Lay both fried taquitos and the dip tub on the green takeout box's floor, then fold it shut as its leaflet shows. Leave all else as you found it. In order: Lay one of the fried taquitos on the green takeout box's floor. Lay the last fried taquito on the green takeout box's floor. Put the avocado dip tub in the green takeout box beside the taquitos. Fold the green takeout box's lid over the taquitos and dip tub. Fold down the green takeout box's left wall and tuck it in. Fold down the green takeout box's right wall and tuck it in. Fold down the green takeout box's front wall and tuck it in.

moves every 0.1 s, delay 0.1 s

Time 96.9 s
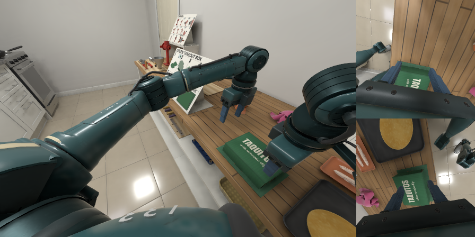C540 R562573288524596511412526460062e614513246 L550577341500600501590500543070e479542326

hold
hold
hold
hold
hold
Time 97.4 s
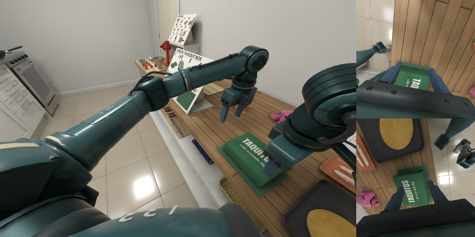C540 R562573288524596511412527460062e614513246 L550578341500600501590500543070e479542326

done
